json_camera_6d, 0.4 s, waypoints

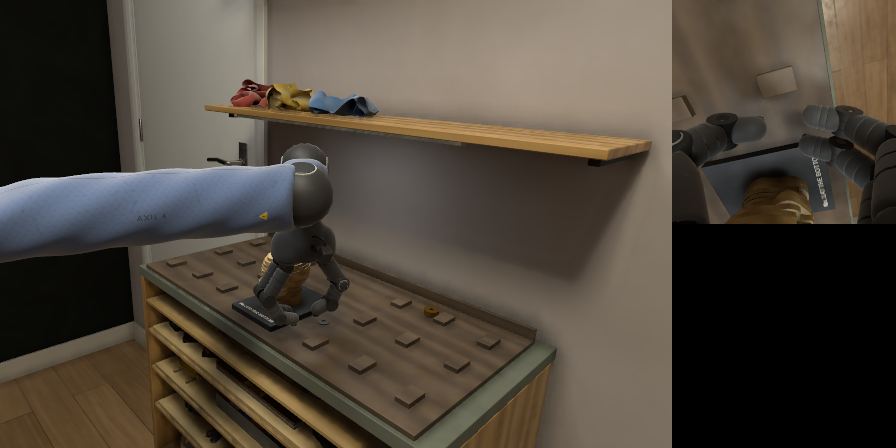R -57 162 836, -3 95 30, -90 11 -43, 30, tips 0 -27 158, 15 26 160, -15 25 160. Base. Camera 441, 4 -96 -28
{"arm": {"position": [-0.057, 0.162, 0.836], "rotation": [0.442, 0.278, -0.853, -0.896, 0.107, -0.430], "gripper": 0.030, "thumb": [0.000, -0.027, 0.158], "index": [0.015, 0.026, 0.160], "middle": [-0.015, 0.025, 0.160]}, "base": [0.000, 0.000, 0.000]}

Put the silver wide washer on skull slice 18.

{"arm": {"position": [-0.027, 0.152, 0.873], "rotation": [0.650, 0.242, -0.721, -0.759, 0.165, -0.629], "gripper": 0.030, "thumb": [0.000, -0.027, 0.159], "index": [0.015, 0.026, 0.160], "middle": [-0.015, 0.025, 0.160]}, "base": [0.000, 0.000, 0.000]}
